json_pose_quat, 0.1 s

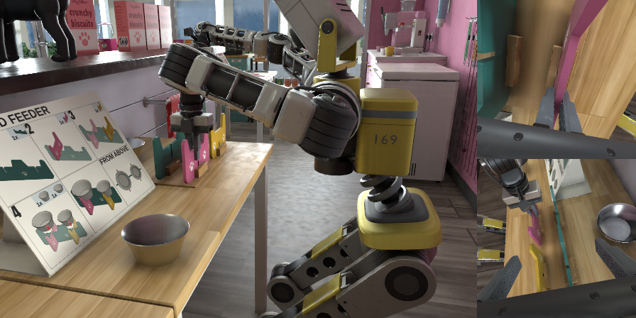R 518 -324 257, -1 71 -71, 100 2 0, 110. L 429 -86 69, 0 0 -100, -100 -1 0, 9. Base. Camera 17 911 408, 26 -92 -31, -96 -26 -2
{"right": {"position": [0.518, -0.324, 0.257], "rotation": [0.273, -0.646, -0.661, -0.268], "gripper": 0.110}, "left": {"position": [0.429, -0.086, 0.069], "rotation": [0.001, -0.712, 0.702, 0.000], "gripper": 0.009}, "base": [0.000, 0.000, 0.000]}

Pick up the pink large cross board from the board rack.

{"left": {"position": [0.429, -0.086, 0.073], "rotation": [0.001, -0.711, 0.703, 0.000], "gripper": 0.000}}
